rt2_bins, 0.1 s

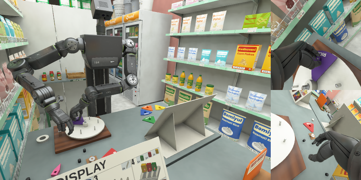R 441 -321 122, 0 0 -100, 82 57 0, 38, tips 13 14 104, 20 64 105, 6 65 105, -8 34 55, -18 33 50. L 248 -247 67, -1 -1 -100, 20 98 -2, 10, tips 12 -27 104, 20 -50 105, 5 -48 105, -8 -36 48, -18 -35 44. Base. Camera 1103 -332 540, -81 49 -32, 51 86 3

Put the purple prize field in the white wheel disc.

0 128 128 128 128 128 128 135 128 128 128 128 128 128 128 128 128 128 128 128 128 128 128 128 128 127 128 128 128 255 128 128 128 128 128 128 128 128 128 128 128 128 128 128 128 128 128 128
